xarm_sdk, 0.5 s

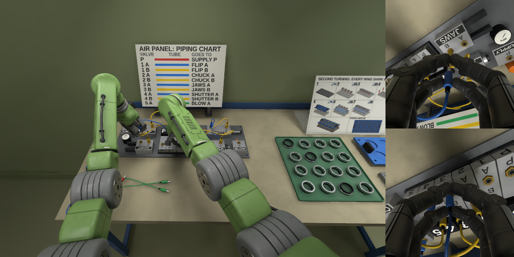R 666 52 87, 19 -8 -98, 42 91 1, 0, tips 19 -4 146, 18 6 146, -18 8 146, -18 -8 146. L 661 236 171, 19 -14 -97, 57 82 -1, 0, tips 18 6 146, 18 -6 146, -18 -14 147, -18 10 147. Base. Head 0 46. Camera 115 2 744, 70 0 -72, 0 -100 0
right.set_servo_cartesian([665.5, 51.7, 87.4, 179.7, 11.9, 155.0])
right.set_gripper_position(0)
right.move_thumb(18.6, -3.6, 145.9)
right.move_index(18.4, 6.3, 145.9)
right.move_middle(-18.4, 8.3, 145.7)
right.move_ring(-18.4, -8.2, 145.6)
left.set_servo_cartesian([661.4, 235.8, 171.4, -179.7, 13.8, 145.1])
left.set_gripper_position(0)
left.move_thumb(18.3, 6.2, 146.3)
left.move_index(18.4, -6.2, 146.3)
left.move_middle(-18.4, -14.0, 146.5)
left.move_ring(-18.4, 10.2, 146.6)
base.move(0.0, 0.0, 0.0)
head.move(0.0, 45.7)

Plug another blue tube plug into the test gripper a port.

right.set_servo_cartesian([663.7, 50.7, 70.3, 179.8, 11.6, 155.0])
right.move_thumb(18.6, 21.4, 129.8)
right.move_index(18.4, -28.0, 121.6)
right.move_middle(-18.4, -26.8, 122.4)
right.move_ring(-18.4, 27.1, 122.3)
left.set_servo_cartesian([661.9, 235.8, 171.1, -179.7, 13.8, 145.1])
left.move_thumb(18.3, 2.6, 144.1)
left.move_index(18.4, -0.7, 143.2)
left.move_middle(-18.4, -5.3, 143.5)
left.move_ring(-18.4, 1.9, 143.5)
